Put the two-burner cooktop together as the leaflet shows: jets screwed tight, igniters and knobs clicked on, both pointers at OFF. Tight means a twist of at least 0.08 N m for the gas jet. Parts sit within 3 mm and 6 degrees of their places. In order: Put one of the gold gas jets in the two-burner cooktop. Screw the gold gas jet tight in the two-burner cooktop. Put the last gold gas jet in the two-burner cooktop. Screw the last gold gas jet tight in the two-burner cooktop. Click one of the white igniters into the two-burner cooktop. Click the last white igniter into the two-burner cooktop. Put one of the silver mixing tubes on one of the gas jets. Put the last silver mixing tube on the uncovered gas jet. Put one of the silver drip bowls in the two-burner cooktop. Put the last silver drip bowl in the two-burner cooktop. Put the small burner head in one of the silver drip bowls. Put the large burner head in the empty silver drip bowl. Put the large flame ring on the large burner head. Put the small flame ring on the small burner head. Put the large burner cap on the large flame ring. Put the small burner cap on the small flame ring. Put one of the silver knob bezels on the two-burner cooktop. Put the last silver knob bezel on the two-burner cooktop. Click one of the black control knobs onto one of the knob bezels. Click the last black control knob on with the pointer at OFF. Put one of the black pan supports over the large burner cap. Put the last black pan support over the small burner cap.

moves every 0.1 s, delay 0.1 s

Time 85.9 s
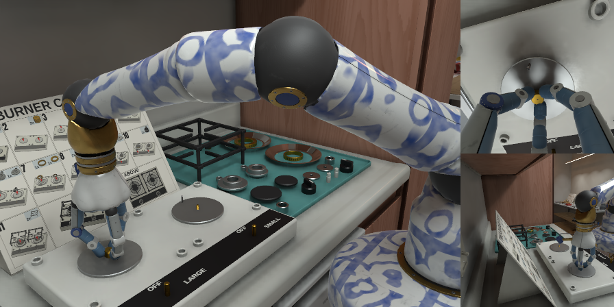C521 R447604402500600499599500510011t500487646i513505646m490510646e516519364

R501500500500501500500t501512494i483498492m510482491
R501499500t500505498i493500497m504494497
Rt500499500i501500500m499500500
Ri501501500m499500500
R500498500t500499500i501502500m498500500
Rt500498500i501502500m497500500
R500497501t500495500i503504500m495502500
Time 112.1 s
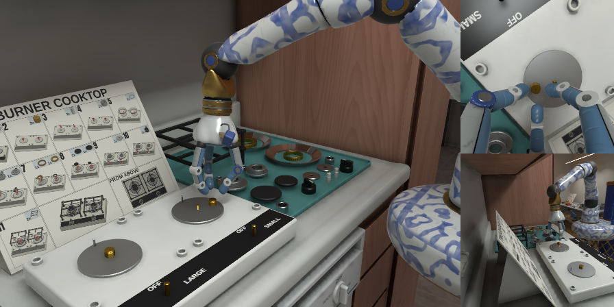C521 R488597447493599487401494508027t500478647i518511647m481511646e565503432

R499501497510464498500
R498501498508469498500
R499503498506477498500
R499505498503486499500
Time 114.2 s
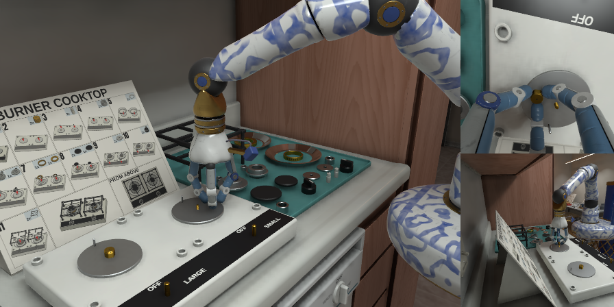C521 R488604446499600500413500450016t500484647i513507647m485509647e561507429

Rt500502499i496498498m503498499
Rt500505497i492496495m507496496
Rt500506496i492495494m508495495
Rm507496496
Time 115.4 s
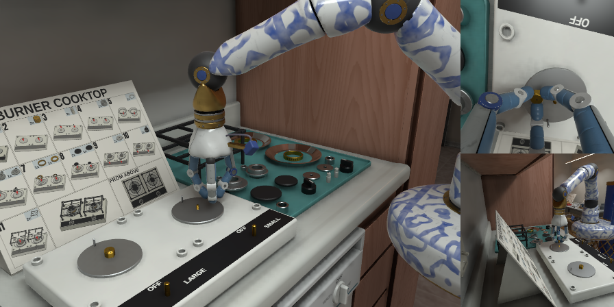C521 R487598446499600500420500440013t500486646i512506646m486508646e562506430

R495493498500460500500
R495496498500455500500
R496498498500454500500
R497498498500454501500
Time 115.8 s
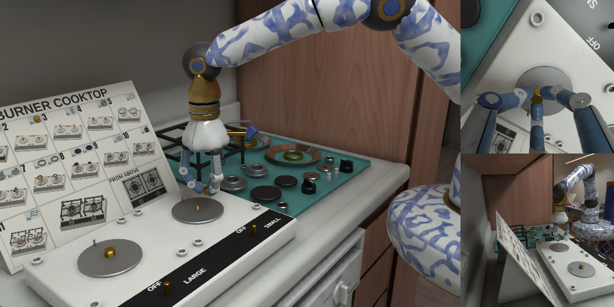C521 R485596444500600500464500407013t500486646i512506646m486508646e562506435

R497498499500455501500t500505498i493497497m508496496
R497498499500455500500e499501506
R496499498500454500500
R496499497500454500500
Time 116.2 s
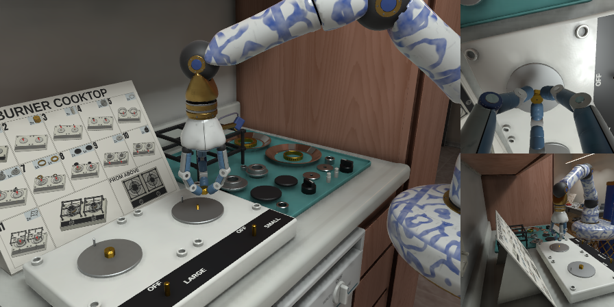C521 R484596443500600499531499405013t500486646i512507646m486508646e561507438

R496499498500455500500
R496500498500457500500
R495503497500461500500
R495508498500476501500
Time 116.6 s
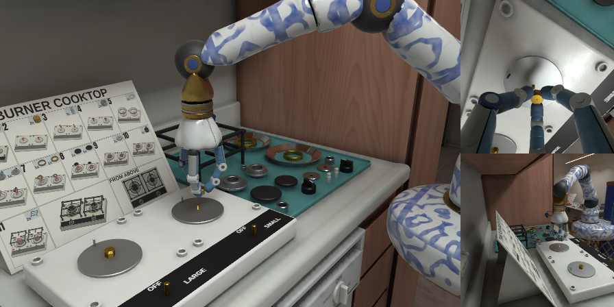C521 R483596442500600499583499445013t500486646i512507646m486508646e560508442

R496512499500491501500
R498509499
hold
hold
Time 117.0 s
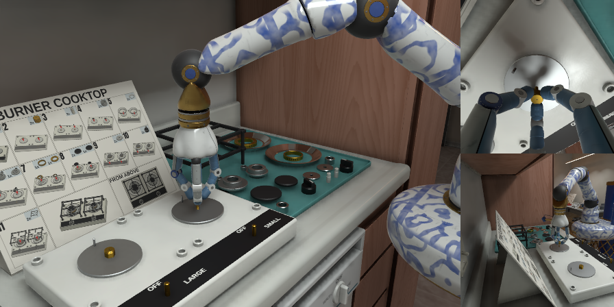C521 R481599442500600499591500458013t500486646i512507646m486508646e559510443

hold
R501503500
R501507500
R501509500
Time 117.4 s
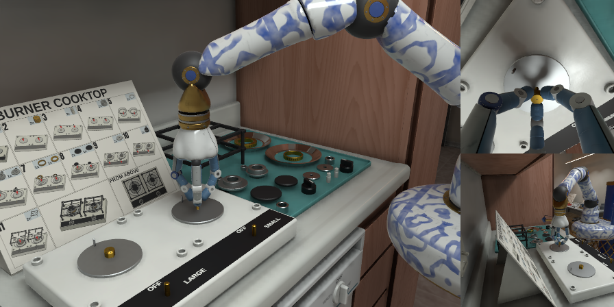C521 R481601442500600499591500457013t500486646i512507646m486508646e558510443

R501509500m509497496
R501506500
hold
hold
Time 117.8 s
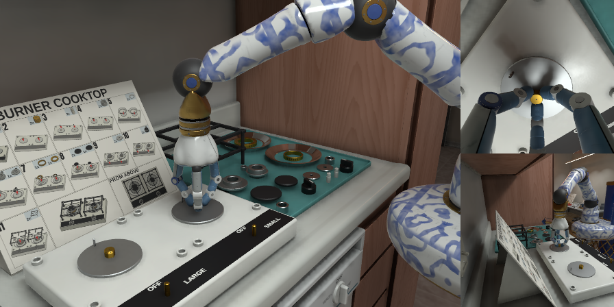C521 R481603442500600499590500457013t500485647i512506646m487508646e558511443

R500502500500521499500t500508496i490496495m510495495e499502492
R500501500500543499500t500509496i489495495m511495494
R501501500500551500500i489495494m511494494
R501501501500552500500
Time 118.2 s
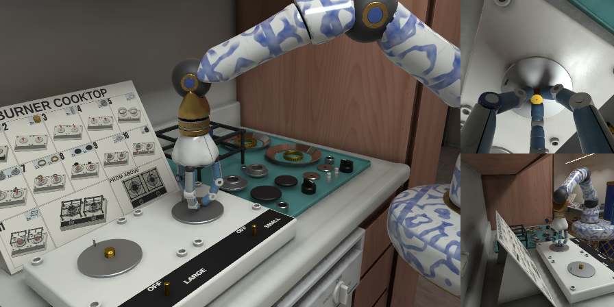C521 R481603442499600499559500419012t500486646i512506646m487508646e558511439

R500501500500552500500
R500501500500551500500
R500500501500552500500e499503486
R500501501500552500500
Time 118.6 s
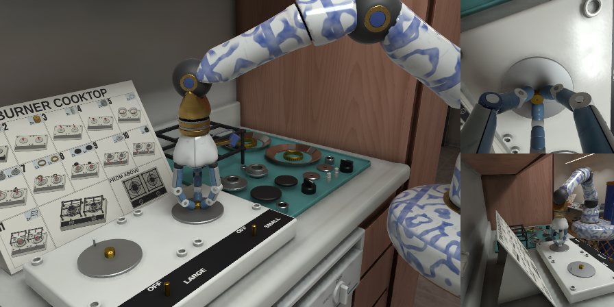C521 R480603442499600500485499401012t500487646i512506646m487509646e557512434

R500500500500551500500i488496494m510492494
R500500501500551500500
R500500501500551500500
R500500501500552500500
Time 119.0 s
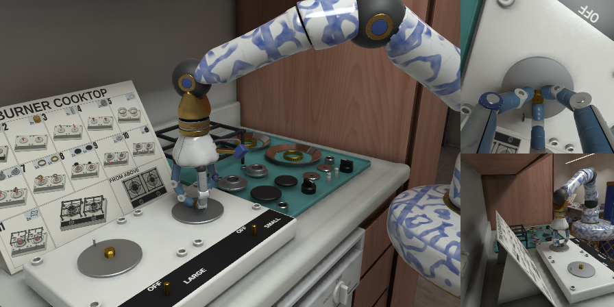C521 R480603442499600500420499439012t500487646i513506646m487508645e557513430

R500500501500552500500e498504488
R500500502500551500500
R500500501500552500500
R500500501500552500500i487496494
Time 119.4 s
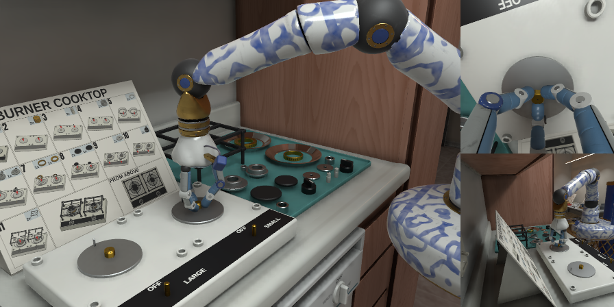C521 R480603443500600501401499513012t500487646i513506646m488508645e556515425

R500500502500551500500e498507488
R500500502500551500500
R500500502500551500500
R500500502500552500500i486497493m509493495
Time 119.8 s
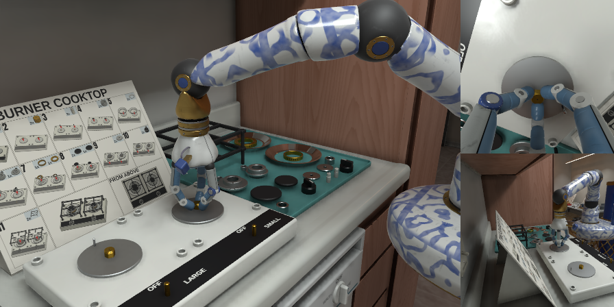C521 R480603443500600500438500579012t500486646i513506646m488508645e556517421

R501500501500551500500
R501500501500552500500
R501500501500551500500e498508489
R501500501500551500500
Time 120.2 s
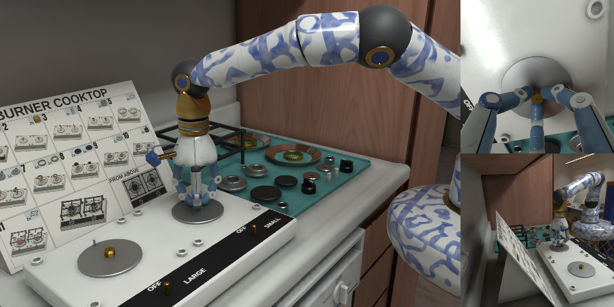C521 R481603443501600500511500599012t500486646i512507646m487507645e555520417

R501500501500551500500
R501500501500550499500
R501500501500541499500
R501500500500529500500t500507497i491497496m508496496
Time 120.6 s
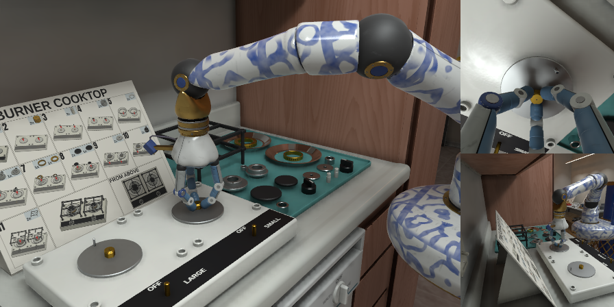C521 R481603443501600499573500568012t500486646i511507646m486507646e555523414

R501500500500516500500t500502499i497499499m503499499
R501500500500507500500t500499500i501500500m500501500
R501500500500503500500t500499500i501501500m499500500
R501500500500498500500t500498500i501501500m498501500
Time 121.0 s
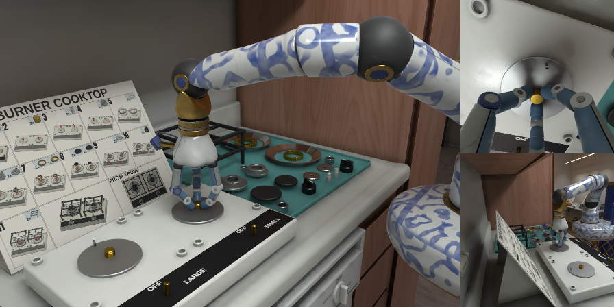C521 R481603443501600499583500556016t500484647i514507647m486508646e555523413

R500500500500479500500t500498500i501502500m498501500e500500500
R500500500500460500500t500495499i504503499m496502500
R500500500500451500500t500496500i504503500
R501499501500448500500m498502501
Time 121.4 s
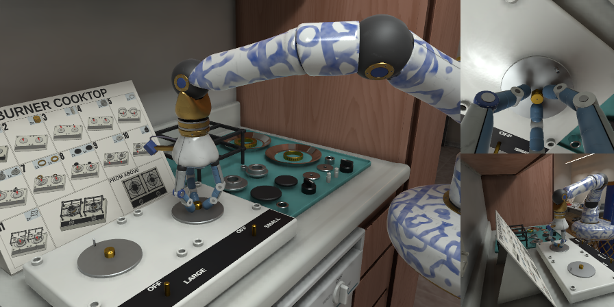C521 R481604443501600500546500589023t500480646i517510646m483509646e555521415

R500499500500448500500
R500500500500448500500
R500500500500448500500i501500500e501495507
R500499501500448500500
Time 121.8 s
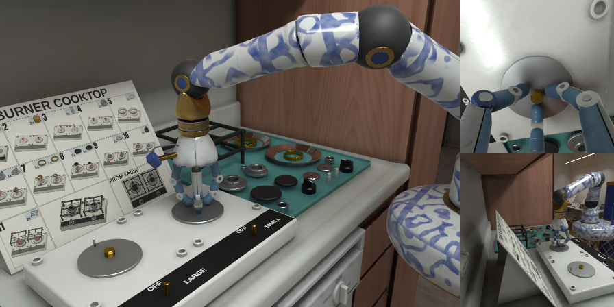C521 R481603443501600501470499595026t500479647i518511646m482510647e556518419

R500500500500449500500
R500500500500449500500
R500500499500448500500
R500500500500449500500e501496508
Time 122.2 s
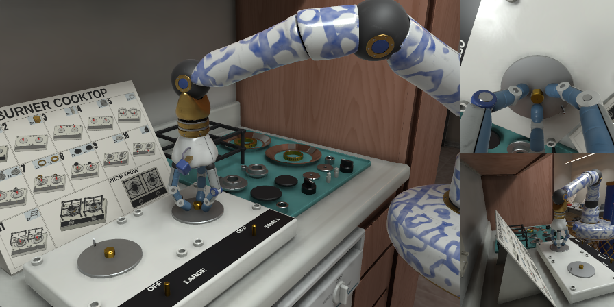C521 R480604443500600501412499547026t500479647i519511646m482510647e556516423

R500500501500449500500
R501500501500449500500
R501499500500449499500
R500499500500449499500
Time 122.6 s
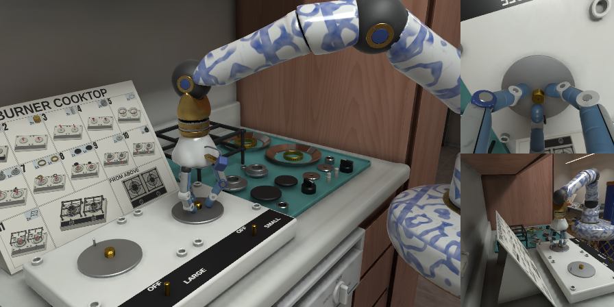C521 R480604443499600501404500471026t500479647i519511646m482510647e557514427

R500499500500448500500e501497509
R500499500499449500500
R500499500500449500500
R500500501500449500500
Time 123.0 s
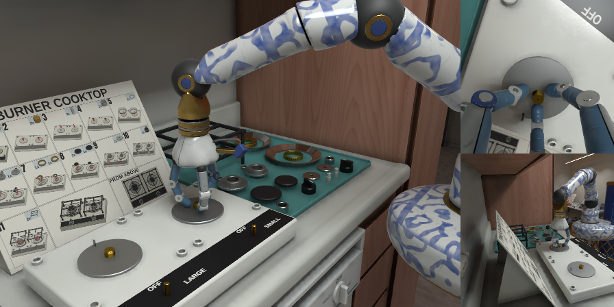C521 R480603442499600500453500412026t500479647i519511646m482510647e557513432

R501500500500449500500
R500500499500448500500e501498508
R500500500500448500500
R500500500500449500500
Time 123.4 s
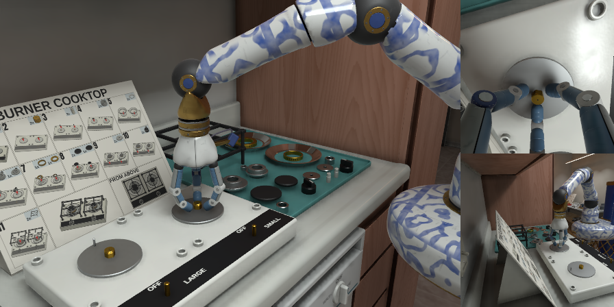C521 R481604442499600499528500404026t500479647i519511646m482510647e557512437

R500499500500449500500
R501500500500450500500t500503500i498499500m503499500
R501500500500459500500t500506500i496498500m505497500
R500500500500471500500
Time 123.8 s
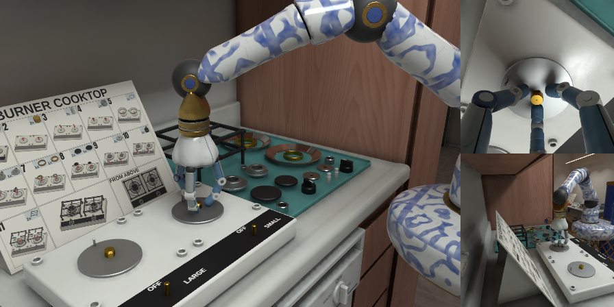C521 R481603442500600499584500446022t500482647i517510646m484510647e558511442

R500500500500485500500t500506500i496498500m505497500
Rt500506500i496498500m501500500
Rt500500499i496498500
R501500500500500500500i496497500m500500499
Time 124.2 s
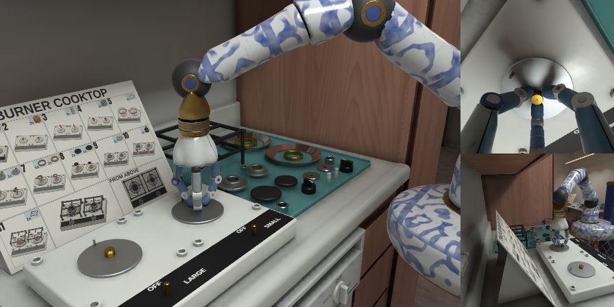C521 R481603442500600499591500458015t500485648i513508647m485509647e558512443

R501500500500503500500t500503499i499499500m503498499
R500500500500522500500t500508498i496498498m507496497e500500492
R500500500500541500500t500511496i493496495m510494495
R500500500500550500500i492496495m510493495
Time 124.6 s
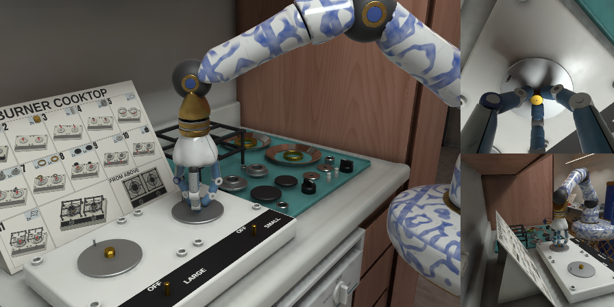C521 R481604442500600499573500432013t500486647i512506647m487509647e558512440

R500499500500551500500t500510495i490495494m510492494
R500499500500551500500t500510495i489495494m511491493
R500499500500551500500t500511495m512490493
R500499500500551500500m511490493e499502486
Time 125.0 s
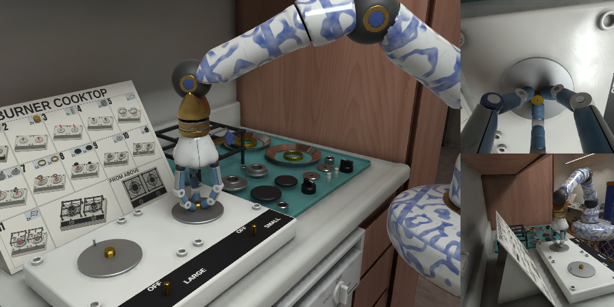C521 R481604442499600499504500400012t500487647i512507646m487509647e557512436

R500499500500551500500
R500499500500551500500i488494493
R500499501500551500500
R499499501500551500500
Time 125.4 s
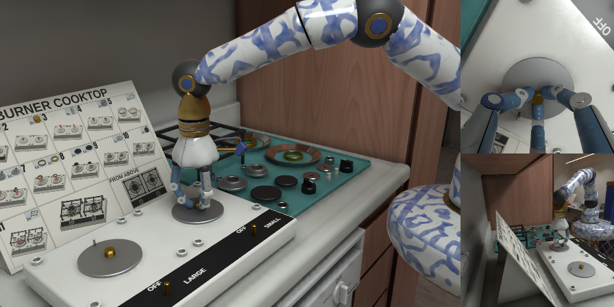C521 R480604442499600500434499425012t500487647i512507646m487509647e557513431

R499499501500552500500
R500499501500551500500e499504487
R500499501500551500500
R500499501500551500500t500510495i487496493m510490494
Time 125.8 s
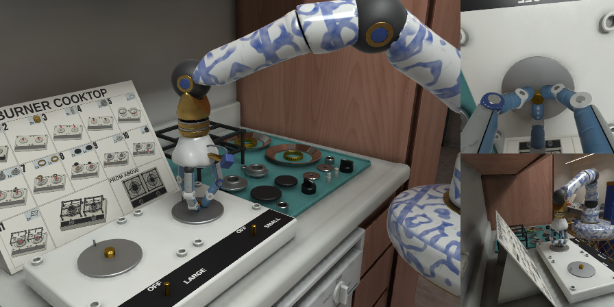C521 R480604443500600501400500494012t500487647i513506646m487508646e556515426

R500499501500551500500
R500499501500551500500
R500499502501551500500
R500499502501552500500e499507488
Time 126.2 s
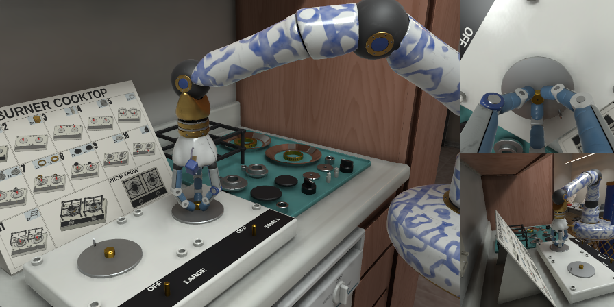C521 R480604443501600501431500572012t500487647i513507646m487507647e556516422

R500499501500551500500
R500499501500551500500
R500499502500552500500
R501499502501551500500
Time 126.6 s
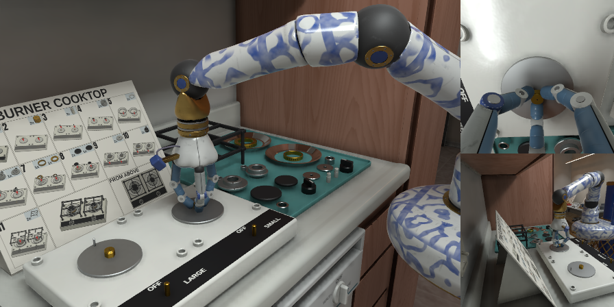C521 R481604443501600500491500600012t500486647i512506646m487507647e555519418

R501498501501551500500i487496494m511493494e499507488
R501498501500552500500
R501499501500550501500
R501499501500540500500
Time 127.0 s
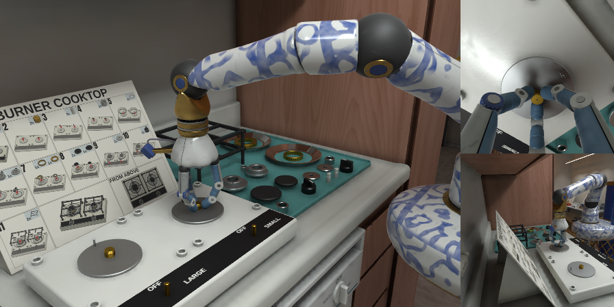C521 R481604443501600499563500578012t500486647i512507646m487507647e555522414

R501498501500529500500t500508496i491497495m509494495
R501499501501517500500t500503499i497499499m503498499
R501499501501507500500t500499500i501500500m499500500
R501499501500502500500t500499500i501501500m499501500
